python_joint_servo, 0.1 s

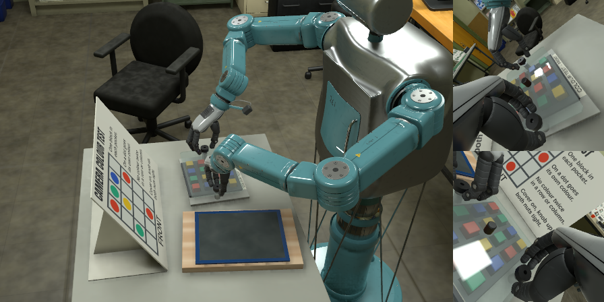R joints 81 47 -90 118 40 -68 69, 494 -157 53, -1 -1 -100, 98 19 -1, 32, tips 15 23 124, 24 70 125, 6 71 126. L joints 84 28 -90 86 95 -50 -29, 510 32 52, 0 1 -100, -16 99 1, 32, tips 15 -23 124, 24 -70 125, 7 -71 125. Torso joints 301. Base. Camera 837 1112 1024, -25 -76 -60, -95 30 2
right.servo_j([1.409, 0.829, -1.573, 2.062, 0.699, -1.194, 1.198])
right.gripper.move(0.032)
right.move_thumb(0.015, 0.023, 0.124)
right.move_index(0.024, 0.070, 0.125)
right.move_middle(0.006, 0.071, 0.126)
left.servo_j([1.472, 0.486, -1.563, 1.496, 1.667, -0.879, -0.510])
left.gripper.move(0.032)
left.move_thumb(0.015, -0.023, 0.124)
left.move_index(0.024, -0.070, 0.125)
left.move_middle(0.007, -0.071, 0.125)
torso.move(0.301)
base.move(0.000, 0.000, 0.000)

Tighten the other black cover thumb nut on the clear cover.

right.servo_j([1.452, 0.900, -1.610, 2.004, 0.899, -0.911, 0.761])
right.move_thumb(0.015, 0.024, 0.124)
right.move_index(0.024, 0.071, 0.125)
left.servo_j([1.512, 0.534, -1.645, 1.671, 1.310, -0.782, 0.135])
left.move_thumb(0.015, -0.023, 0.125)
